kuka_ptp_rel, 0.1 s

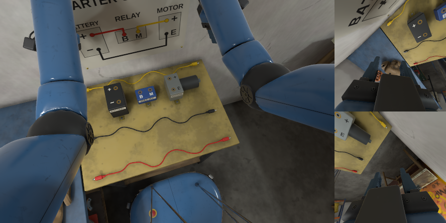R joints -3 30 75 -25 -111 -52, 589 -278 281, -10 -40 -91, 74 -64 20, 55. L joints -6 33 73 -19 -111 -48, 606 227 287, -7 31 -95, -75 -64 -16, 59. Torso joints 845. Base. Camera 174 52 767, 36 -14 -92, -31 -95 2

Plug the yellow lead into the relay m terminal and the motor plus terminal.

R: PTP_REL {A1 -1.18, A2 0.99, A3 -3.02, A4 -2.69, A5 2.05, A6 -4.76}
L: PTP_REL {A1 -0.60, A2 0.32, A3 -1.93, A4 -2.33, A5 2.36, A6 -5.51}
